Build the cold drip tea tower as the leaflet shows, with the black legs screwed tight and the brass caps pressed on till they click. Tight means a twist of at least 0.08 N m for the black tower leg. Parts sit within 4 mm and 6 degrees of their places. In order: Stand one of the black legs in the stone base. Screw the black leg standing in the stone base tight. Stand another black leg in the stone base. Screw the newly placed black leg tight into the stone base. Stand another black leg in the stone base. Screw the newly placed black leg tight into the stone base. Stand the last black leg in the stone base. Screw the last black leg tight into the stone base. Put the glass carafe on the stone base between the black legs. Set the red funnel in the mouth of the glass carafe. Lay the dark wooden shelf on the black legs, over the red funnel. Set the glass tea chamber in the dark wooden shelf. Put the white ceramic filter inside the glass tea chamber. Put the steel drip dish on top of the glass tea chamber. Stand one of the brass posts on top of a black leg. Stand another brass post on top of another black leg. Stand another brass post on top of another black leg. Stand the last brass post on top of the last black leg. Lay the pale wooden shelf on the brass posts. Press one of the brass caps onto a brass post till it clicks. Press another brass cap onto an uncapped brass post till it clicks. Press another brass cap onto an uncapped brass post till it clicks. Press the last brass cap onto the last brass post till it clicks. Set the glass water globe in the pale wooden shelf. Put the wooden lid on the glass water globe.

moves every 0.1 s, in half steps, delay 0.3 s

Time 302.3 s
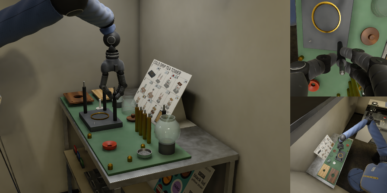C518 R465619619501600500589499546003t500487676i515512677m485512677e440505517

Rt500499500i500501500m500501500
Rt500498500i500502500m500502500
Rt500497500i500503500m500503500
Rt500495500i500506500m500505500
Rt500491500i500511500m500510500
R498498502500500500500m500510500
Ri500505500m500506500
Rm500501500
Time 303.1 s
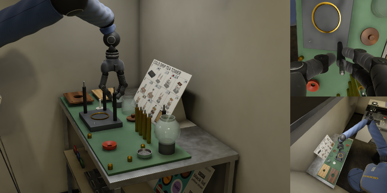C518 R465619619501600500589499546016t500480676i515519678m485519678e440505517

hold
R498494502e498494500
R498494502502494502500e491478502
R498494502502476502500e487470506
R498496500500454500500e491478504
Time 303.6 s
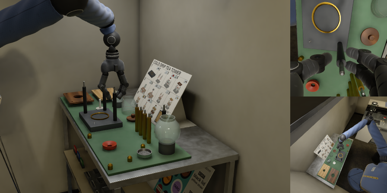C518 R465619619501600500589499546026t500476676i515524678m485524678e440504517

R498496498500428500500e493484505
R500498500500412500500e493484505
R500498500500410498500e498494502
R500498500500410498500e502504498
R500496500500408500500e500498502
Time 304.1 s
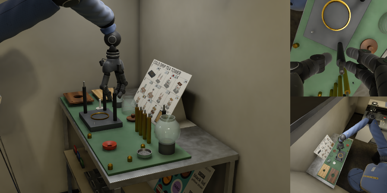C518 R465619618500600500555500583026t500476676i515524678m485524678e437497519

R500498502500406500500e495488507
R502496502500404500500e494484509
R502496502500404500500e494484509
R501496504500406498500e492482511
R500498502500404498500e492482511
